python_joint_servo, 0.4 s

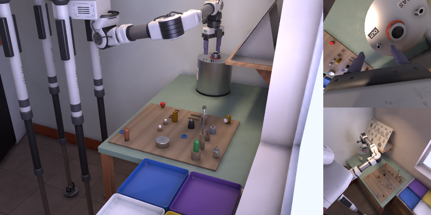R joints 28 103 -84 95 -77 95 -69, 731 183 250, 0 0 -100, 68 73 0, 75. Torso joints 669. Base. Camera 736 -1438 741, -14 88 -46, 99 16 0
arm.servo_j([0.496, 1.798, -1.464, 1.661, -1.337, 1.654, -1.201])
arm.gripper.move(0.075)
torso.move(0.669)
base.move(0.000, 0.000, 0.000)

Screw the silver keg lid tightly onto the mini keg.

arm.servo_j([0.788, 1.782, -1.401, 1.882, -1.317, 1.660, -1.272])
